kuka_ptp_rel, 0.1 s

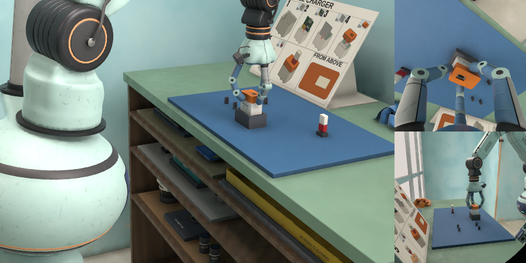R joints -22 32 100 -5 41 -69, 454 194 87, 0 0 -100, -8 100 0, 38, tips 0 -25 146, 25 14 146, -25 14 146. Torso joints 268. Base. Camera -215 -1085 545, 35 86 -36, 93 -37 2

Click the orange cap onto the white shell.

GRIP(44.8)
